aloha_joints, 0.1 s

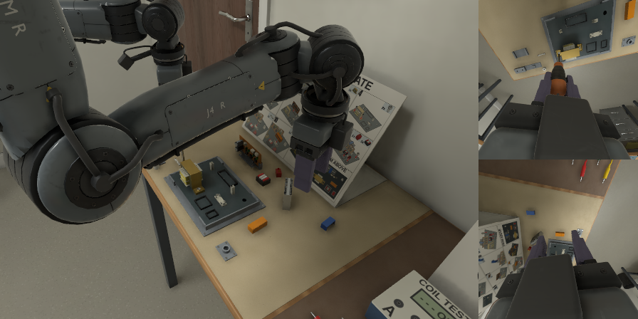R joints -2 8 -12 100 48 -100 36, 398 -270 233, 0 0 -100, -94 -33 0, 52. L joints -12 6 -27 107 -12 -93 14, 306 83 210, 0 0 -100, -44 -90 0, 28. Torso joints 783. Base. Camera 47 -577 630, 43 65 -63, 84 -55 0
[-0.216, 0.099, -0.474, 1.866, -0.213, -1.631, 0.239, 0.30, -0.039, 0.135, -0.203, 1.751, 0.830, -1.742, 0.624, 0.55, 0.783, 0.000, 0.000, 0.000]

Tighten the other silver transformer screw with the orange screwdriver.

[-0.205, 0.121, -0.532, 1.867, -0.025, -1.630, 0.531, 0.00, -0.039, 0.135, -0.203, 1.751, 0.830, -1.742, 0.623, 0.55, 0.783, 0.000, 0.000, 0.000]
